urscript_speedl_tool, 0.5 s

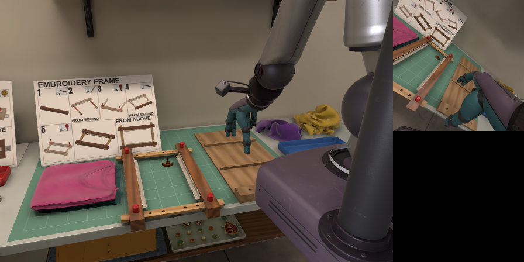R 116 338 714, 0 100 0, -27 0 96, 90, tips 15 -6 124, 24 99 126, 6 99 125, -10 40 66, -22 39 60. Base. Camera 538, 1 40 92, 100 -2 0

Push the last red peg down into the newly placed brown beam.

halt
